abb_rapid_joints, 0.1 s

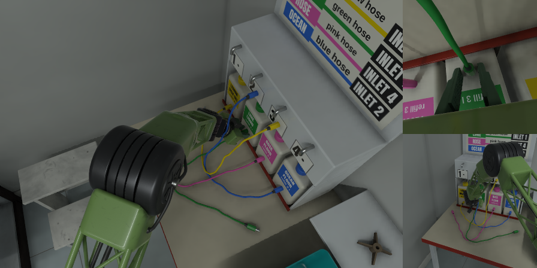R joints -1 60 83 93 -29 -59, 1116 -92 54, 51 -48 -72, 68 73 0, 29. Torso joints 705. Base. Camera 558 -153 1015, 44 20 -88, 39 -92 -1
MoveAbsJ [-1.4,60.1,83.2,93.3,-29.2,-58.9], vmax, fine, tool0;
g_MoveTo 29.2;
Set_torso [705.0];
Set_base [0.0,0.0,0.0];

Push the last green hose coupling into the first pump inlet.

MoveAbsJ [-1.7,59.6,84.1,92.9,-29.5,-58.2], vmax, fine, tool0;
